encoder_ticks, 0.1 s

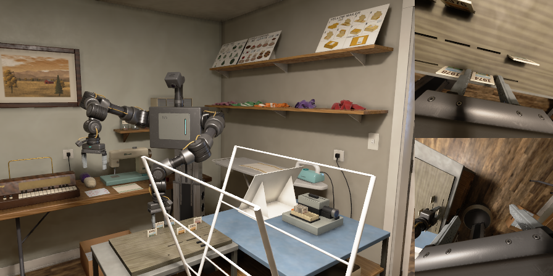R joints 113 27 -118 88 -73 21 150, 580 -255 1146, 0 0 -100, 0 -100 0, 110. L joints 73 6 -109 71 -65 -10 27, 515 80 849, 0 0 -100, 78 -63 0, 56. Torso joints 872. Base. Camera 1836 760 1502, -94 -30 -14, -30 95 0
3330,2354,704,3054,1215,2283,3751,110,2875,2119,812,2861,1304,1936,2352,56,872,0,0,2048

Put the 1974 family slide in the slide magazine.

3330,2354,704,3054,1215,2283,3751,110,2874,2119,812,2861,1304,1935,2352,46,872,0,0,2048
